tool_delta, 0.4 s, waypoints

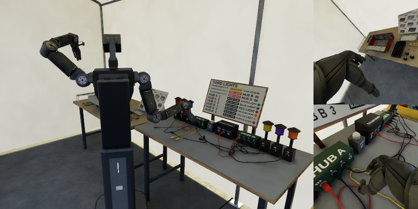R 319 673 1736, 8 84 53, 75 30 -59, 15, tips 14 20 91, 14 58 92, 6 37 63, -8 34 55, -18 33 50. L -674 135 1856, 0 100 0, 17 0 -99, 81, tips 13 10 103, 18 -89 104, 3 -90 105, -11 -90 102, -24 -88 86. Base. Camera 1570, 0 28 96, 100 0 0

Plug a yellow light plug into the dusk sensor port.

R454501473514490443499t500500500m500500500l500500500 L500500500500500500500 B500500500
